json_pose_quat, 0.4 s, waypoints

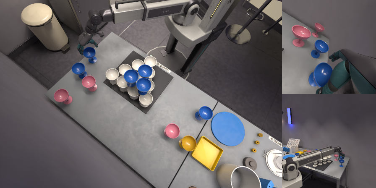R 799 -82 137, 0 1 -100, 100 4 0, 93, tips 15 -10 122, 24 104 119, 6 105 123, -9 32 78, -18 32 70. Base. Camera 860 621 981, -22 -27 -94, -85 52 5
{"arm": {"position": [0.799, -0.082, 0.137], "rotation": [0.003, -0.693, -0.721, -0.003], "gripper": 0.093, "thumb": [0.015, -0.010, 0.122], "index": [0.024, 0.104, 0.119], "middle": [0.006, 0.105, 0.123], "ring": [-0.009, 0.032, 0.078], "little": [-0.018, 0.032, 0.070]}, "base": [0.000, 0.000, 0.000]}

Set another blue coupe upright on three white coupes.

{"arm": {"position": [0.804, -0.092, 0.127], "rotation": [0.002, -0.696, -0.718, 0.001], "ring": [-0.009, 0.031, 0.078], "little": [-0.018, 0.032, 0.071]}}
